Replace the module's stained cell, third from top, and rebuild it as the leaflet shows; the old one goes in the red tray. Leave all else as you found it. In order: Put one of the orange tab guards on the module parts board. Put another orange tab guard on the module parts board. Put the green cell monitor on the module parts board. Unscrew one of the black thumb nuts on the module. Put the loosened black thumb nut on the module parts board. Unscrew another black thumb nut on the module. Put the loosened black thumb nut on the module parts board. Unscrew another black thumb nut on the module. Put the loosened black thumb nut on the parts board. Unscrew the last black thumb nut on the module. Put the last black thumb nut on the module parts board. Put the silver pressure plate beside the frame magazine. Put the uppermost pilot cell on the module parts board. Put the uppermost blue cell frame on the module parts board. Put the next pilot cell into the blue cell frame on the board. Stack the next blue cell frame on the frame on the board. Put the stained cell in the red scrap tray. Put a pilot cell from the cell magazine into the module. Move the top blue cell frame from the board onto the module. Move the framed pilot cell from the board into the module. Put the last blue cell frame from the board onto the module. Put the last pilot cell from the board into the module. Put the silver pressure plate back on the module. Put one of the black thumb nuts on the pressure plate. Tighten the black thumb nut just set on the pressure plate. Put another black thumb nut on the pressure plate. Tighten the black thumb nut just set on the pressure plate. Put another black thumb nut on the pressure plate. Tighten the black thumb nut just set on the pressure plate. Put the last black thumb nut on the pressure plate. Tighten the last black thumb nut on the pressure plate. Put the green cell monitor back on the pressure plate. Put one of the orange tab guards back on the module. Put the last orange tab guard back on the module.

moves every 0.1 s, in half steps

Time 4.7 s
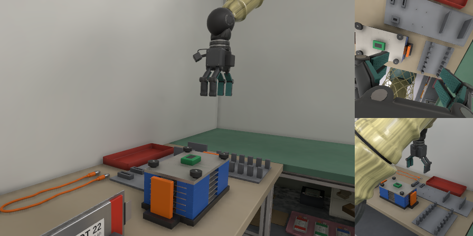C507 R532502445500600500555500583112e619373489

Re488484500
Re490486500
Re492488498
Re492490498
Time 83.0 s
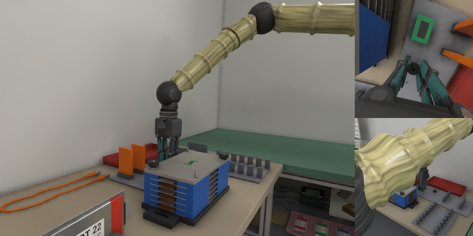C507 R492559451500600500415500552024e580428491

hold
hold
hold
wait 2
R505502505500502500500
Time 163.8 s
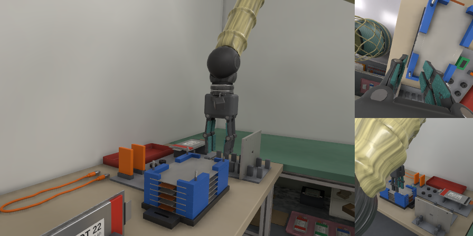C507 R530537413500600500414500551040e583386468

R502512498
R502522500500502500500
R500536500
R500544500
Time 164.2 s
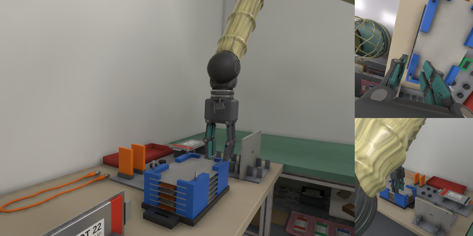C507 R531541413500600500414500551040e581389466

R500536500
R500520500
R502508500
hold
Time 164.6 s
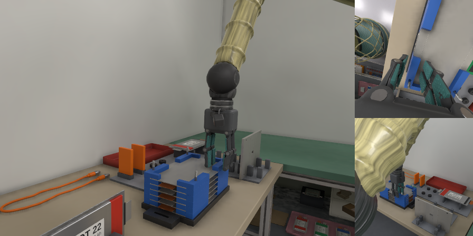C507 R531547413500600500414500551040e578392465

hold
R500500498500500500460
hold
hold
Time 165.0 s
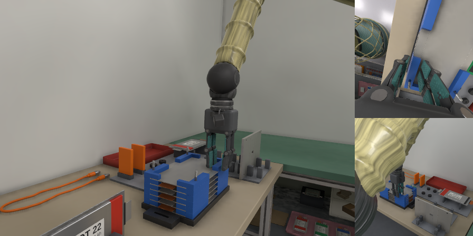C507 R531547413500600500414500551022e578392465

hold
hold
hold
R500488500e506496509
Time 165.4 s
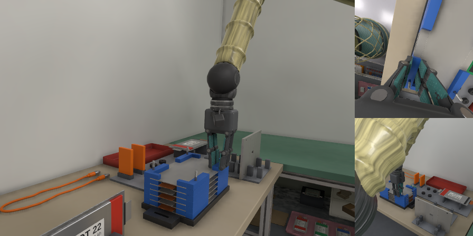C507 R531547413500600500414500551018e578392464

R500474500e512488511
R498456500e520474510
R500444500e527468516
R501448506e527472518
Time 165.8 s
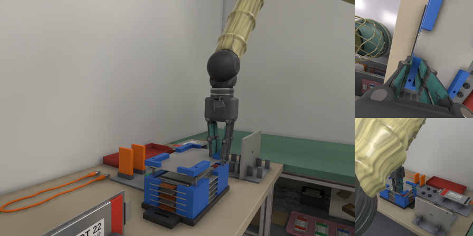C507 R531537413500600500414501551018e582387468

R499460516e526478522
R500472541e530486535
R501478566e536492552
R505486587e542498564
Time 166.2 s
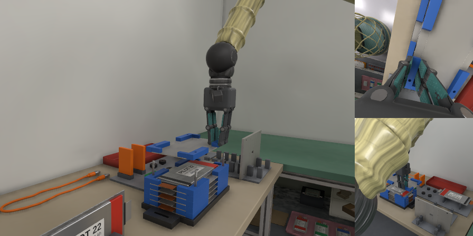C507 R531532424501600500414501551018e588384476

R504492599e546504566
R503496607e549508569
R503496607502502502500e550510567
R504498609e550512565
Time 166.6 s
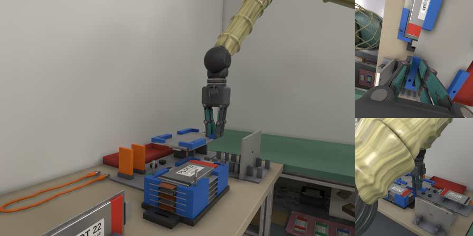C507 R531531444501600500414501552018e599386491

R504498609e550516563
R502500609500502500500
R502502609
R503506607
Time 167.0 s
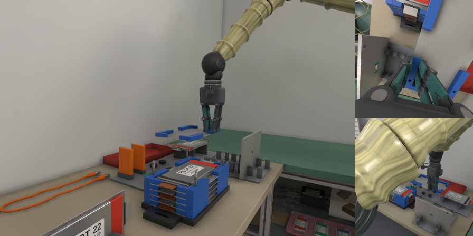C507 R532532472501600499415501553018e610391505

R503510605e545526550
R503520595502502502500e534532544
R504530582e523536535
R501532564e512530523
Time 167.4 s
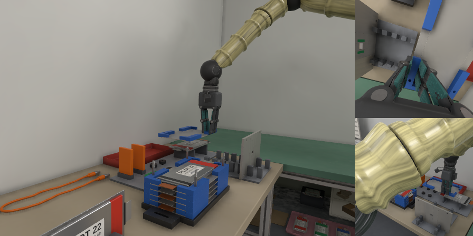C507 R532538492501600499415501553018e617398515

R501530545e505524515
R500520529e504516511
R501510516
hold
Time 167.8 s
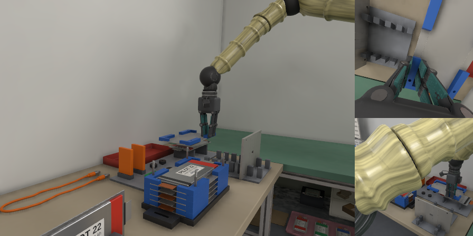C507 R532542498501600500415501553018e618402517

hold
hold
R500498498
hold
hold
